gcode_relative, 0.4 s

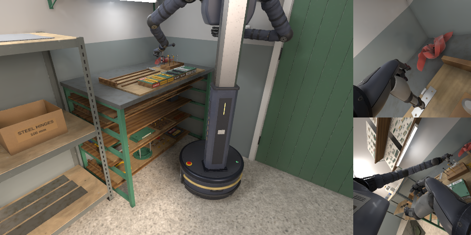R 235 -7 1221, -75 66 9, 66 75 -1, 45, tips 15 17 124, 21 77 125, 4 77 125, -12 78 122, -27 80 109. L 635 420 928, 23 11 -97, -87 -42 -26, 70, tips 16 12 123, 15 -101 125, 6 -44 74, -10 -40 66, -22 -39 60. Base. Camera -1298 386 1314, 88 -6 -46, -7 -100 1

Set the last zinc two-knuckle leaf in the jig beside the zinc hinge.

T1 G91 G1 X0.0 Y0.0 Z0.0 A0.0 B0.0 C0.0 S45.3
T2 G91 G1 X-5.0 Y-1.4 Z2.7 A-2.8 B2.3 C4.4 S51.4
T2 M100 (thumb) -0.2 -16.1 0.0
T2 M100 (index) 0.0 15.2 1.9
